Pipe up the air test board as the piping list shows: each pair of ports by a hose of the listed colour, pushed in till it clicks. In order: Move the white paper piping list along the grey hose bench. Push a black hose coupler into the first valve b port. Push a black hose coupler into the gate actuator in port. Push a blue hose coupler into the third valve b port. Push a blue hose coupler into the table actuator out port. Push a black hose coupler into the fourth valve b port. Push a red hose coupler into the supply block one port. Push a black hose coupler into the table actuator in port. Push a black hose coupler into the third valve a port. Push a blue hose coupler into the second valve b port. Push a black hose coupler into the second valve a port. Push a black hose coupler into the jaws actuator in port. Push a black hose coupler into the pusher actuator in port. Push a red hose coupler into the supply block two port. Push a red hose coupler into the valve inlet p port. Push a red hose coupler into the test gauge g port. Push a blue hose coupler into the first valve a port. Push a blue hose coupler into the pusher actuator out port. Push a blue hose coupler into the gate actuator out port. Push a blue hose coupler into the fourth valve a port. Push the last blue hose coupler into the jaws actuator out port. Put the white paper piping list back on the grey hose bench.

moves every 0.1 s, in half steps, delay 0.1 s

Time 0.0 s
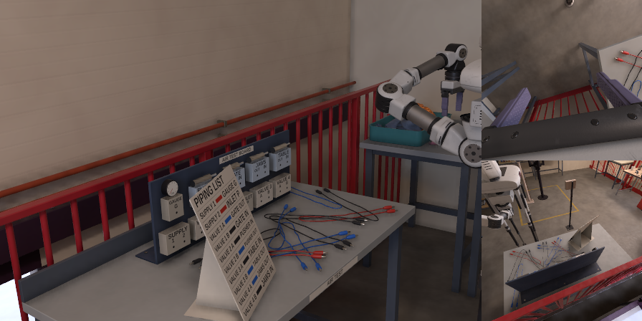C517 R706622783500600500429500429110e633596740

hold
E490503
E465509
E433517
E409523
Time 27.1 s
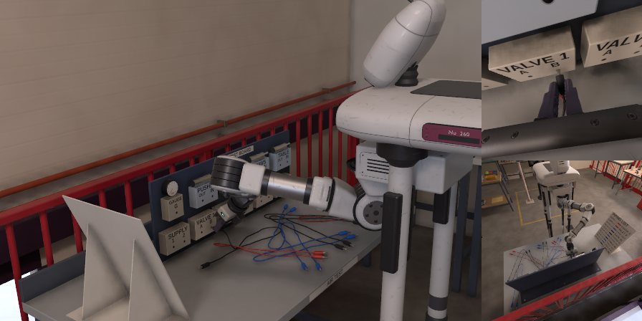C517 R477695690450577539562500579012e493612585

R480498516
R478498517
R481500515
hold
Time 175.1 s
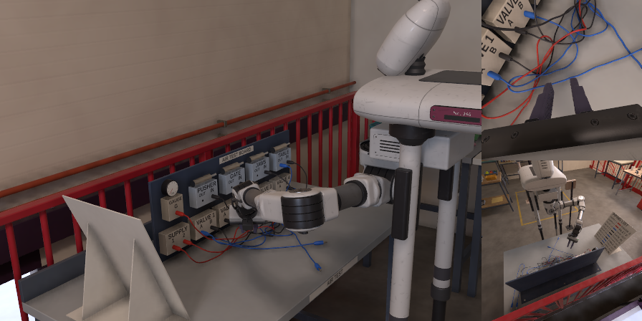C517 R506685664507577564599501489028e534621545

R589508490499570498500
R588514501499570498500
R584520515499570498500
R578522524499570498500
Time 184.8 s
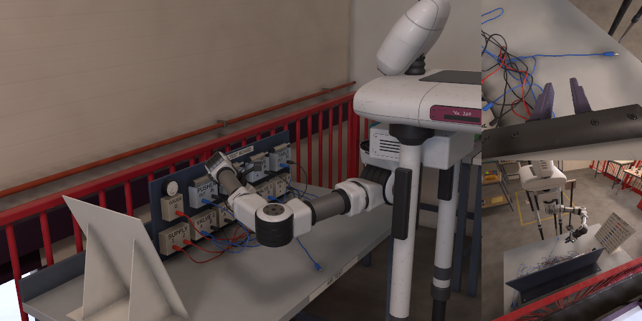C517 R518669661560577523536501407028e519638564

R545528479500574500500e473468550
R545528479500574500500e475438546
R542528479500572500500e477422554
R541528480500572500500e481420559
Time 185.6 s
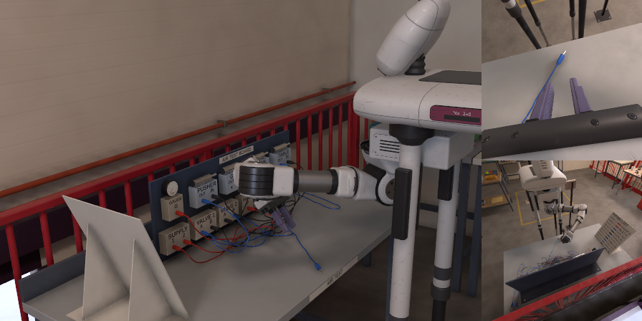C517 R538682653547577457433500426028e510617588

R546530487500570500500e495472573
R548534487500568500500e496480575
R550534488500562500500e496502572
R545532492502546499500
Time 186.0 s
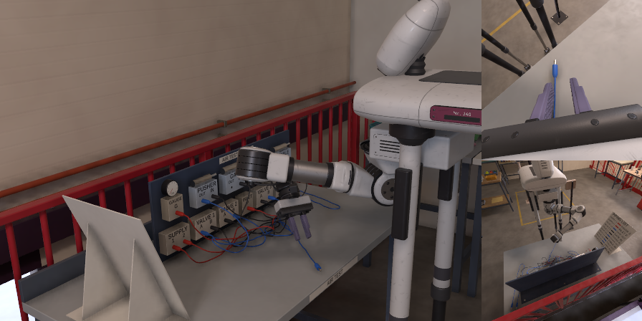C517 R548689649520576438405500469028e509611604

R536526494502528499500
R522514495500512500500
hold
R500500500
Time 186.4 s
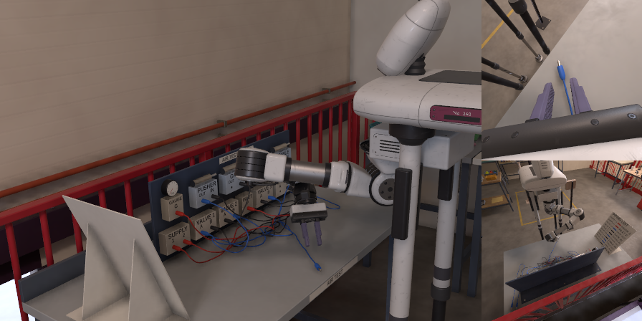C517 R554693648508576436401500488028e508614613

hold
R500504497
R503520478500496500500
R506540459500490500500
R509548457500490500500
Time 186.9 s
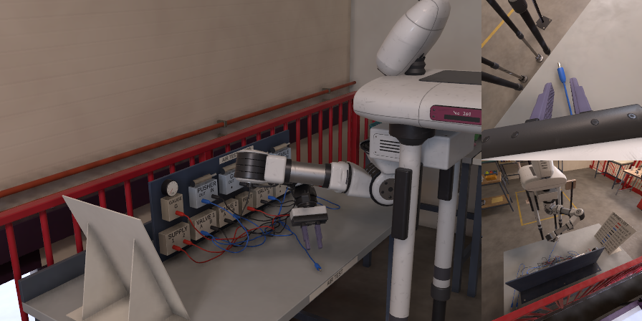C517 R554696645509576436401500485028e508615611

R508546465500492500500
R505538478
R503526485500500500472
R502514493
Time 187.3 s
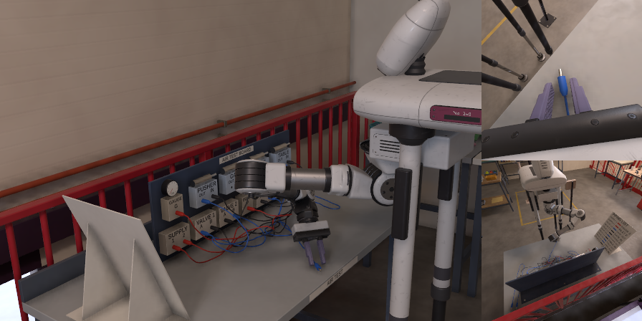C517 R556706638513576437402500481028e507621606

hold
R500502500
hold
hold
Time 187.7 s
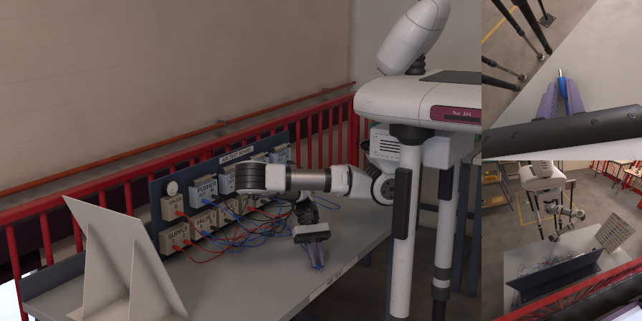C517 R556706638512576437402500481012e507621606

hold
hold
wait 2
R497480502500494500500
R496456508501486502500
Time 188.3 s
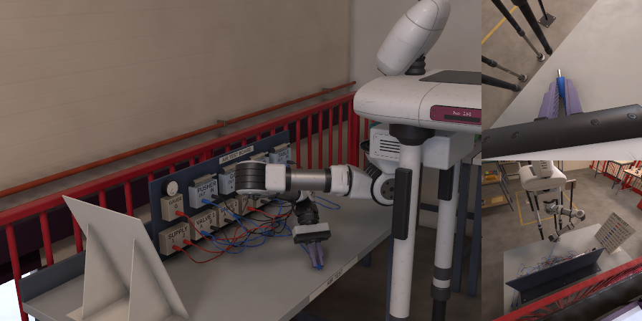C517 R556706638512576437402500481012e507621606

R495442517503466500500
R494442525503446500500
R489448532504436502500
R486454537505432503500
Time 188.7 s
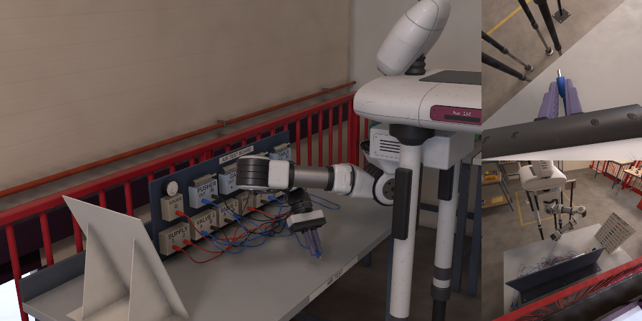C517 R555696641527578443409500458012e508615597

R484460541507430505500e518472442
R482464545508432507500
R481468546506432508500
R479474547505432509500
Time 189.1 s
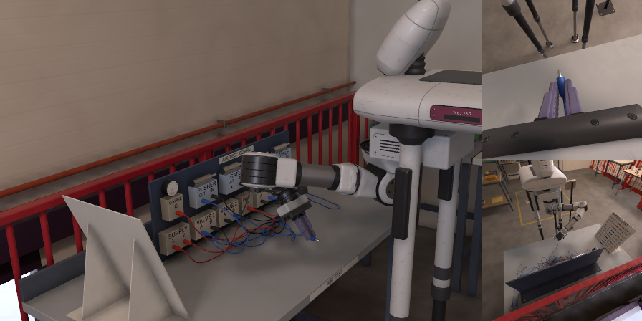C517 R552686650547581466442500419012e512609585

R478478546505432509500e521472463
R477478544503430510500
R475480546502430509500
R476482547501432507500e513500469
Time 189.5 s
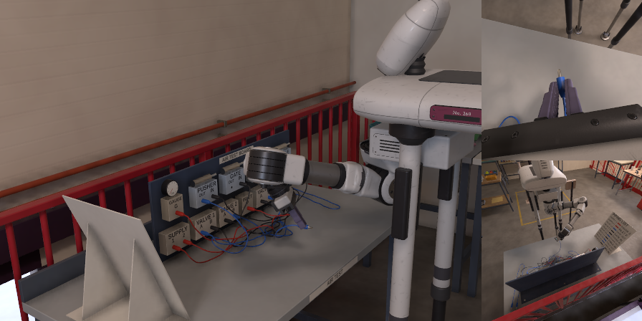C517 R547681660551586495491500400012e517603577

R473484547499432506500e512502473
R471484547499430506500e513496477
R469484545500430503500e511496478
R471484544500430500500e508502481
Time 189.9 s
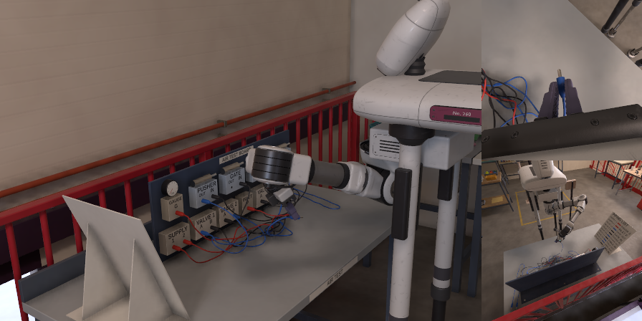C517 R541677670543588519542500409011e520602572

R470484542503430498500e510496487
R470482542506430498500e511492488
R467482542506430498500e508490491
R465482543507432497500e502498496
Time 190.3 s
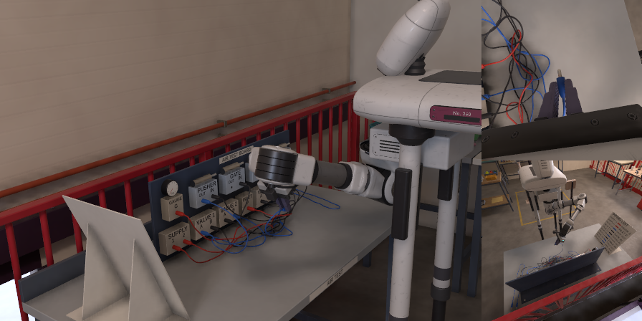C517 R534673680528587540582500442012e522601568

R461484541510432497500e499508498
R460486540510430497500e495508504
R459486538512430498500e493504513
R456484538511430501500e487498526
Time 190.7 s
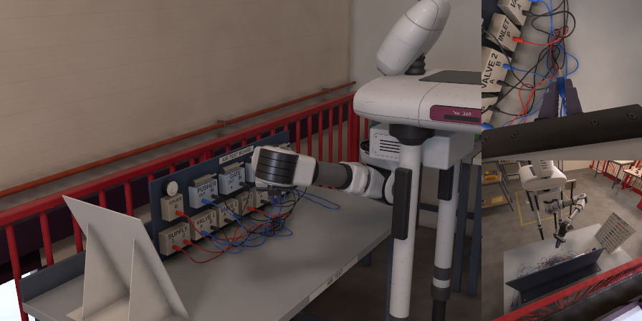C517 R526670689505584554600500490011e521602569

R454486539510430503500e482490545
R450490540510430503500
R446494541508430504500
R443496541507432505500e466516586
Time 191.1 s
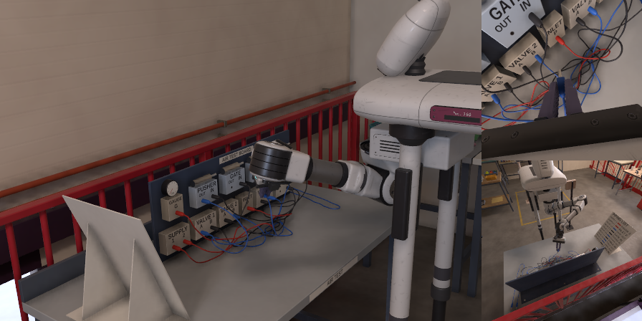C517 R516667697475579556591500541012e518601577

R442498539504440505500e465536584
R443500538500452503500e474528580
R451502532498472501500e488510558
R463502524
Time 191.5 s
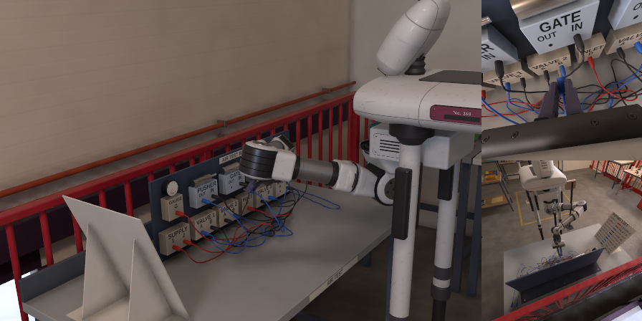C517 R504667706452577542565499576012e511605595

R480502513500498500500
hold
hold
hold
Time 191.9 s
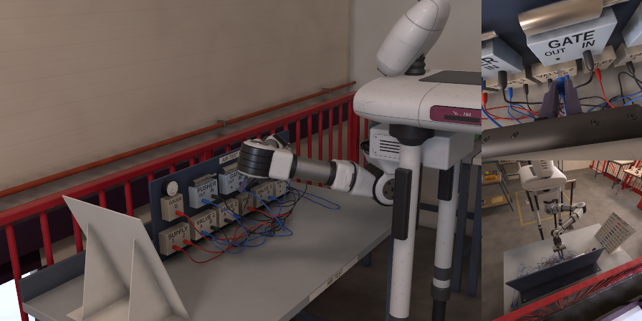C517 R499667710450577540562500579012e510606599

R492500506
R484500515
R481502518
R481502515501500502500
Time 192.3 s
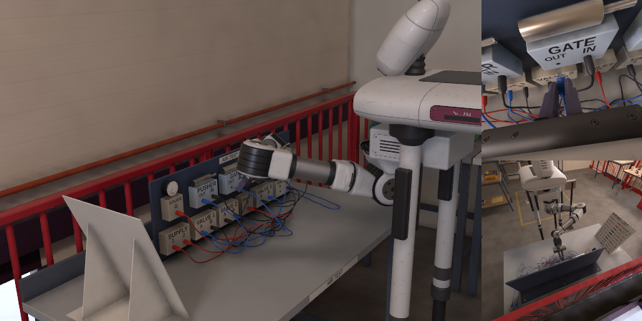C517 R497667712450577540562500579012e510607600

R481500515
R480500516
R473502521
R473502521
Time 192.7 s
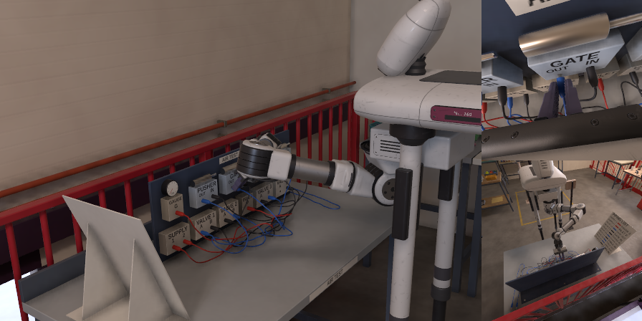C517 R493667715450577540562500579012e509608603

R478502517
hold
hold
R489502506
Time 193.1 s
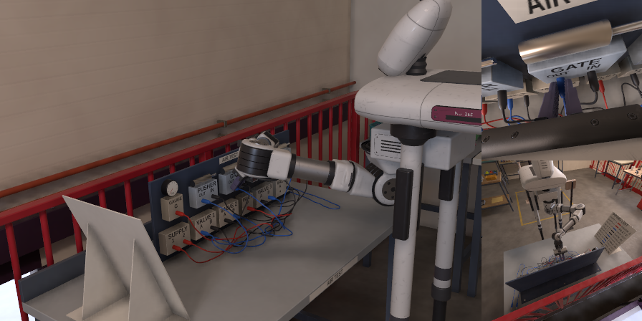C517 R492667715451578538562500579012e509608604

R497502500504500505516
R499500498
hold
hold
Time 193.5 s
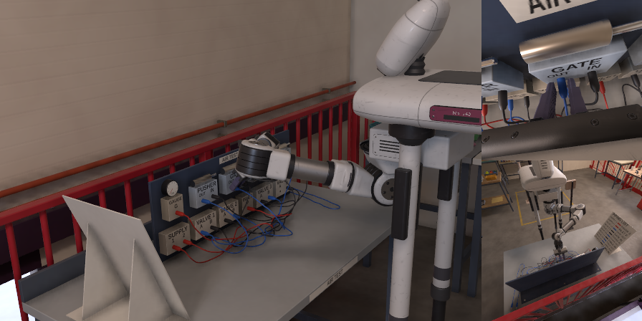C517 R492667715449577539562500579027e509608604

hold
hold
R512478493
R530454489
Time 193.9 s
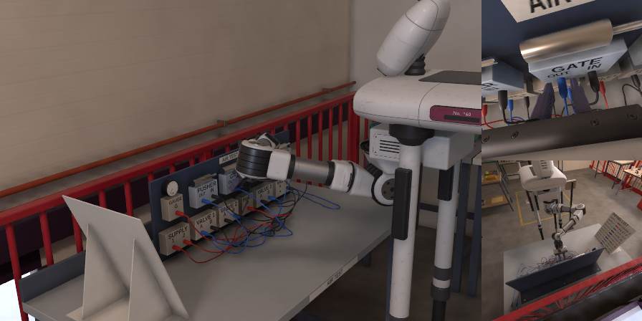C517 R492667715449577540562500579028e509608603

R557442495499504498500
R582446506498508497500
R598472527498512497500e508468539
R603500543496512495500e497504564
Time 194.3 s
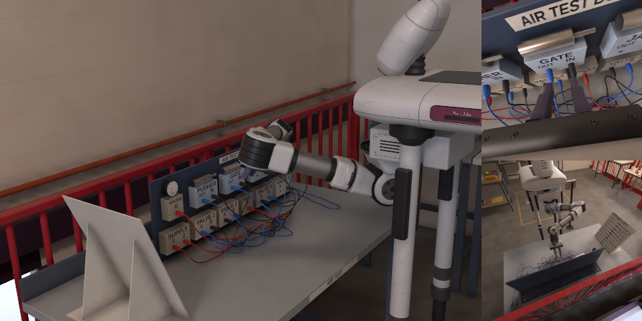C517 R506655715452577541565500576028e511601603

R604520550495514497500e491532579
R602530554495514497500e496530585
R600538558496514495500
R597544561496514495500
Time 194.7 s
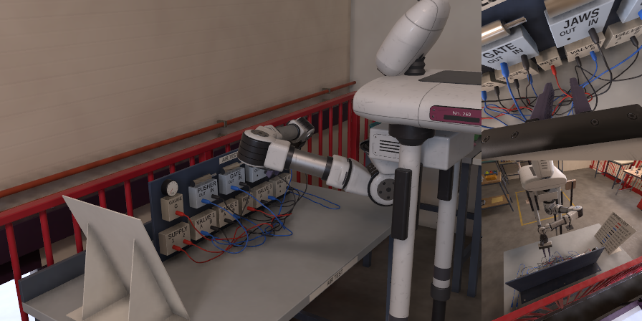C517 R529660726458580543572500569028e511604619

R594546560498516497500
R591546560499516498500
R589548560500516500500
R587550561503516500500
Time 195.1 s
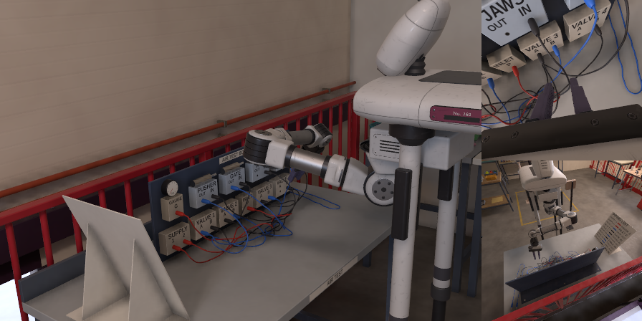C517 R549670740465582546580500561028e514609639

R587552564504516502500
R586552567504516502500
R584550566504516502500
R581546566504514502500
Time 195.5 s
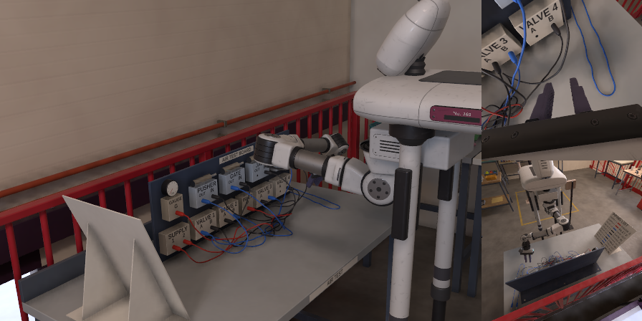C517 R568681754469580551586500551028e522617658

R580544562503512500500
R576544554503510500500e554526562
R563538544503508500500
R546528532
